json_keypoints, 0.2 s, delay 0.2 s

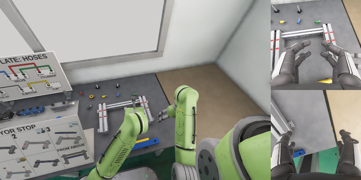R 358 -287 78, 2 1 -100, -32 -95 -2, 126, tips 18 -74 147, 18 74 147, -18 74 147, -18 -74 147. L 436 -78 137, 64 -10 -76, -16 -99 0, 27, tips 18 22 147, 18 -22 146, -18 -22 146, -18 22 146. Base. Camera 106 -17 741, 61 -13 -78, -20 -98 0
{"right": {"points": [355.8, -288.7, 198.2, 381.8, -218.1, 79.5, 334.5, -356.3, 77.0], "thumb": [18.4, -73.8, 146.7], "index": [18.4, 73.6, 146.7], "middle": [-18.4, 73.6, 146.7], "ring": [-18.4, -73.6, 146.7]}, "left": {"points": [359.3, -65.7, 228.6, 432.0, -101.4, 137.0, 439.5, -54.7, 137.0], "thumb": [18.4, 21.6, 146.6], "index": [18.4, -21.6, 146.3], "middle": [-18.4, -21.6, 146.3], "ring": [-18.4, 21.6, 146.3]}, "base": [0.0, 0.0, 0.000]}

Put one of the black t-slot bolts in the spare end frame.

{"right": {"points": [355.7, -288.6, 197.8, 381.9, -218.2, 79.1, 334.5, -356.4, 76.6]}, "left": {"points": [369.3, -64.5, 230.6, 444.1, -99.6, 140.4, 450.8, -52.6, 140.2], "thumb": [18.4, 22.0, 147.1], "index": [18.4, -21.7, 146.2], "middle": [-18.4, -21.7, 146.2], "ring": [-18.4, 21.7, 146.2]}, "base": [0.1, -0.1, 0.000]}
